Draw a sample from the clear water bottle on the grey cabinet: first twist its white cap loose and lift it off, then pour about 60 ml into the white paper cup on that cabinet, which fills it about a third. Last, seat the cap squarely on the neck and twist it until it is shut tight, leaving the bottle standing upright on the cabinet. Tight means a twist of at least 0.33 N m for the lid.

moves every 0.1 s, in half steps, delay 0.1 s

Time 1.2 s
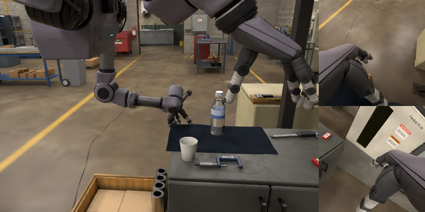C520 R545538350500600500599500489096t515488623i526605624m505606625r484606622l460602603e447462324 L529636544550586502553471421096t515512623i526395624m505394625r484394622l460398603e438580515

hold
R500494500 L500494500
R500482500e500482500 L500482500e500482500
R500464500e500464500 L500464500e500464500
R500450500e500452500 L500450500e500452500
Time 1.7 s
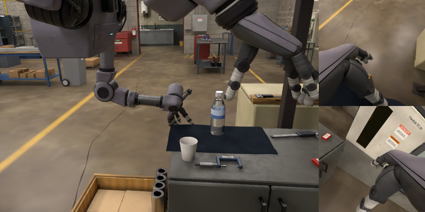C520 R545534350500600500599500489096t515488623i526605624m505606625r484606622l460602603e447458324 L529632544551586502553470421096t515513623i526395624m505394625r484394622l460398603e438576515

R500446500e499450501 L500446500e500454500
R500450500e499452501 L500452500e500456500
R500456500e500456500 L500458500e500458500
R500466500e501462499 L500466500e500458500
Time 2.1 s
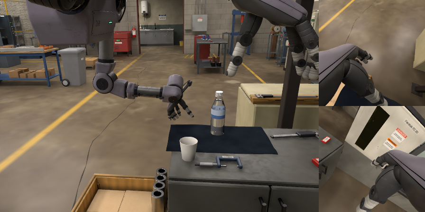C520 R545524350500600500599500489096t515488623i526605624m505606625r484606622l460602603e447448324 L529622544550586502553470421096t515513623i526395624m505394625r484394622l460398603e437567515

R500482500e503476497 L500480500e500468500
R500496500
hold
hold
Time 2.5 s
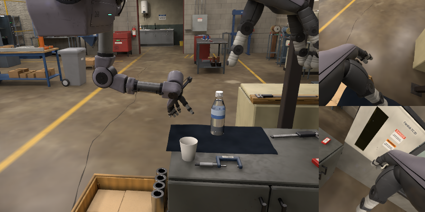C520 R545521350500600500599500489096t515488623i526605624m505606625r484606622l460602603e448445324 L529620544550586502553471421096t515513623i526395624m505394625r484394622l460398603e438563515

hold
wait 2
R503498500
R508492500501498496500
R517484499502496489500
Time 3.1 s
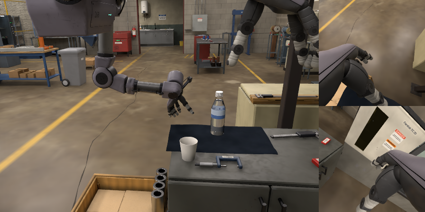C520 R545521350500600500599500489096t515488623i526605624m505606625r484606622l460602603e448444324 L529619544550586502553471421096t515513623i526395624m505394625r484394622l460398603e438563515

R524474501505494480500
R533462500505490474500
R538452500506488467500
R544440500506486462500
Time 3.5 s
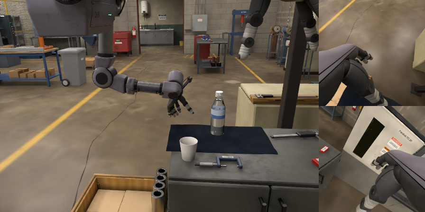C520 R552515350515599503599485495096t515488623i526605624m505606625r484606622l460602603e444450321 L529619544550586502553471421096t515513623i526395624m505394625r484394622l460398603e438563515

R542432498506484456500
R540424499504480452500
R533418500502476448500
R523414502499474445500
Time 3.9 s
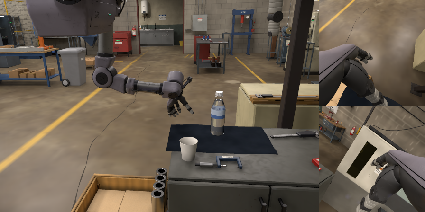C520 R561500350544589510589456506096t515488623i526605624m505606625r484606622l460602603e440461318 L529619544550586502553470421096t515513623i526395624m505394625r484394622l460398603e438563515

R510416504498472443500
R500426506492472444500
R489436509488470445500
R482454513483470448500 Le500500500
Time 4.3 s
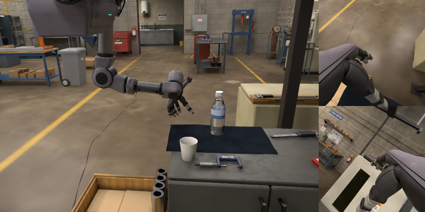C520 R564482351572567518563426524096t515488623i526605624m505606625r484606622l460602603e436481317 L529619543550586502553470421096t515513623i526395624m505394625r484394622l460398603e438562515

R477476519479470453500
R474502525476470458500e513622521
R477516531470470464500e525614529
R484546537466472471500
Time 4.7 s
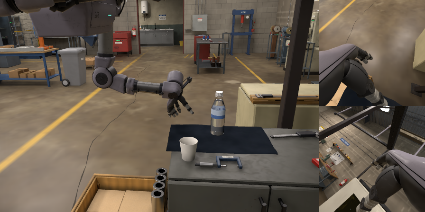C520 R560477356585545526529417547096t515488623i526605624m505606625r484606622l460602603e439503320 L529619543550586502553471421096t515513623i526395624m505394625r484394622l460398603e438563515

R493568543465474479500
R502588548463474487500
R509600552463476496500
R519610556462476503500
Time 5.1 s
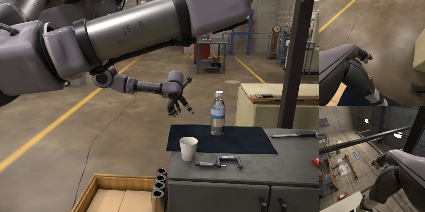C520 R559491365586540531508429570096t515488623i526605624m505606625r484606622l460602603e448523330 L529619544550586502553471421096t515513623i526395624m505394625r484394622l460398603e438563515

R525618559461478510500
R528618561464478515500
R528618564465480520500
R528610564467480524500
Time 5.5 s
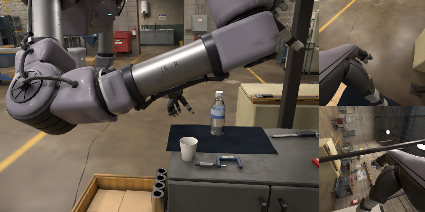C520 R564516378578554532499450587096t515488623i526605624m505606625r484606622l460602603e461537345 L529619543550586502553471421096t515513623i526395624m505394625r484394622l460398603e438563515

R523602563467480527500
R519590562471482528500
R515582560473484529500
R510570556475484526500
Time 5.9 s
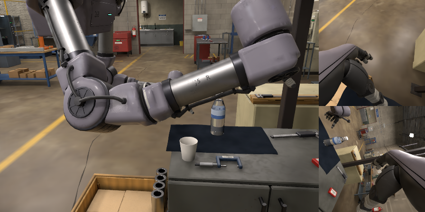C520 R568538391562573527494470595096t515488623i526605624m505606625r484606622l460602603e475543360 L529619544550586502553471421096t515513623i526395624m505394625r484394622l460398603e438563515

R506558552478486526500
R502548548480486525500
R500536544482488522500
R498528537485490519500
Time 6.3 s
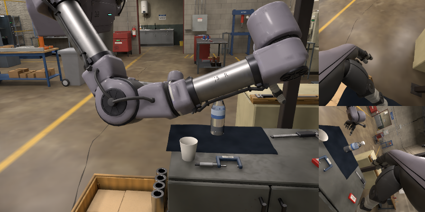C520 R569550402546587520488484598096t515488623i526605624m505606625r484606622l460602603e484544371 L529619544550586502553471421096t515513623i526395624m505394625r484394622l460398603e438563515

R498522528488492516500
R499516521492494512500
R498508514495496509500
R497504509
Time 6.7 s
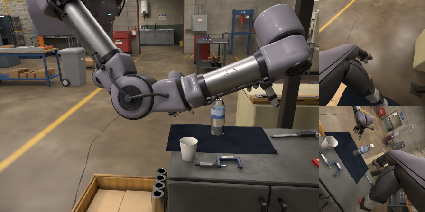C520 R568555407536592515484490598096t515488623i526605624m505606625r484606622l460602603e488544377 L529619544550586502553471421096t515513623i526395624m505394625r484394622l460398603e438563515

hold
hold
hold
B500499501
B501497506
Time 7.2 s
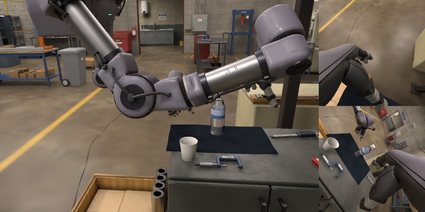C520 R568555408534593515483490598096t515488623i526605624m505606625r484606622l460602603e488544377 L529619544550586502553471421096t515513623i526395624m505394625r484394622l460398603e438563515

B502493514
B503488523
B503483531
B505479539
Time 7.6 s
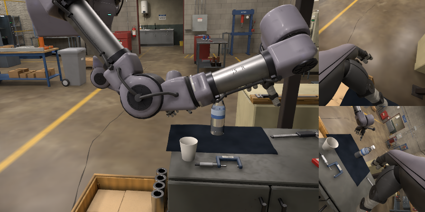C520 R571555411533593517478490597096t515488623i526605624m505606625r484606622l460602603e494544376 L524619545550586505558470424096t515513623i526395624m505394625r484394622l460398603e435563510

B506476546
B507472554
B508468562
B509465566
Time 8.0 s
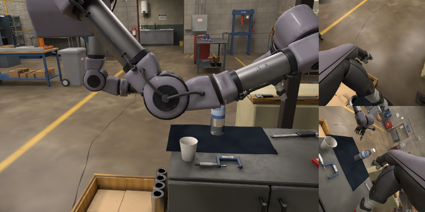C520 R578555421530593522463490593096t515488623i526605624m505606625r484606622l460602603e507544375 L512619545549586512568470433096t515513623i526395624m505394625r484394622l460398603e429563498

B511462573
B511461576
B512458582
B512456584
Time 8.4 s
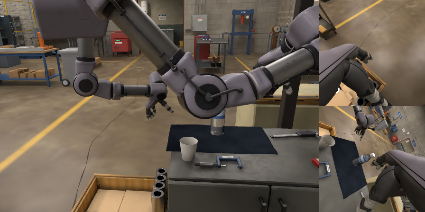C520 R587555437525593528444490582096t515488623i526605624m505606625r484606622l460602603e527544376 L494619544545586522581470450096t515513623i526395624m505394625r484394622l460398603e424563480

B512456584
B513455587
B513455587
B513454588
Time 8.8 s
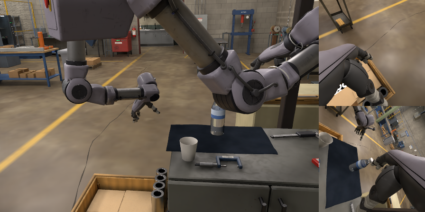C520 R592555456517593533425490566096t515488623i526605624m505606625r484606622l460602603e549544383 L476619537538586533591470472096t515513623i526395624m505394625r484394622l460398603e423563457

B513456585
B512458582
B512458582
B511461575
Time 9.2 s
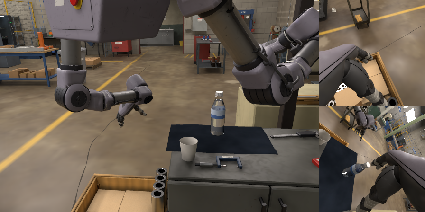C520 R592555475509593536412491546096t515488623i526605624m505606625r484606622l460602603e568544394 L460619526529586541595470495096t515513623i526395624m505394625r484394622l460398603e428563436

B510463570
B509466566
B508469560
B507472555
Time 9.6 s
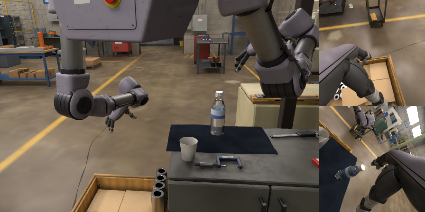C520 R589555491502593537405490528096t515488623i526605624m505606625r484606622l460602603e581544406 L450619515521586546595470513096t515513623i526395624m505394625r484394622l460398603e435563421

B506475547
B505479539
B504483531
B503489522
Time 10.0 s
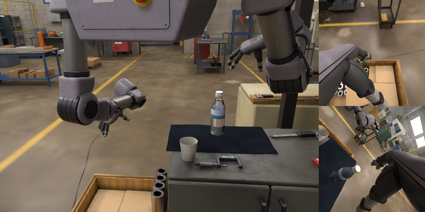C520 R586555499497593537402490517096t515488623i526605624m505606625r484606622l460602603e588544415 L445619508515586548592470524096t515513623i526395624m505394625r484394622l460398603e441563412

B502493514
hold
hold
hold
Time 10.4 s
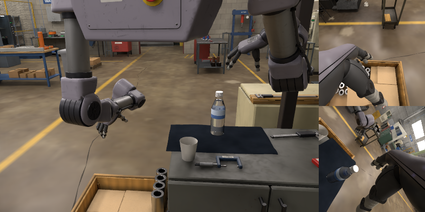C520 R585555501496593537402490515096t515488623i526605624m505606625r484606622l460602603e589544417 L443619506514586549592470526096t515513623i526395624m505394625r484394622l460398603e443563411

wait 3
Rr501489501l501498501
Rr504458494l505476507
Rr505437467l511447495
Rr503450447l512440467
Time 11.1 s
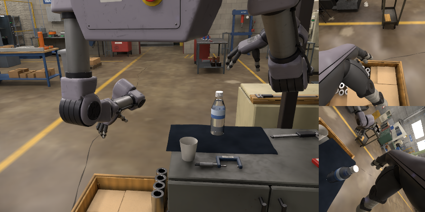C520 R585555501496593537402490515096t515488623i526605624m505606625r487576620l464587609e589544416 L443619506514586549592470526096t515513623i526395624m505394625r484394622l460398603e443563411

Rr501479458l507462454
Rr500497480l501490466
Rr500499493l499502485
Rr500500495l500501494
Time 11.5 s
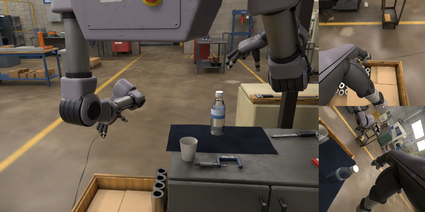C520 R585555501496593537402490515096t515488623i526605624m505606625r489540571l473537564e589544416 L443619506514586549592470526096t515513623i526395624m505394625r484394622l460398603e443563411

R498500499 L505498504501504498500
R496502498499502502500 L510496511499508497500
R496502500499504502500t500501500m500499500l500500499 L524492524499518493500
R496502500499506502500 L540488538499532488500
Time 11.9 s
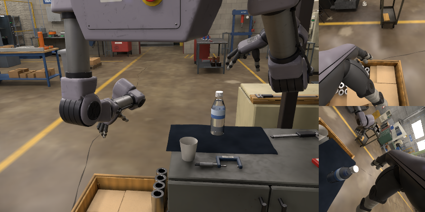C520 R584555501496593537402490516096t515488623i526605624m505606625r489540567l473537560e589544416 L445619508517586548592469523096t515513623i526395624m505394625r484394622l460398603e443563412

R494502499499508502500t500502500i500499500 L553484547498542486500
R490504498496510503500t500502501i500498501m500498500 L562478556499550484500
R490504498496512503500t500501501 L569476556501554483500
R490504498498512504500t500502501i500498501m500497500 L569474554505556485500
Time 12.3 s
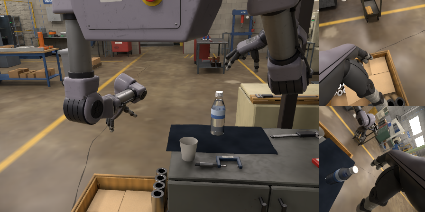C520 R583556501497593536403489522096t515490624i526604625m505605625r489540567l473538560e587546415 L458615517540584538591460494096t515513623i526395624m505394625r484394622l460398603e444564419

R488506497497514505500 L573474552507556486500
R486506498496514505500t500501500i500499500m500499500 L574474550509556486500
R486506498496514505500t500501500 L573476543509556485500
R486506496497514505500t500507502i500498501m500496501r500500499l500500499 L574476539511556485500
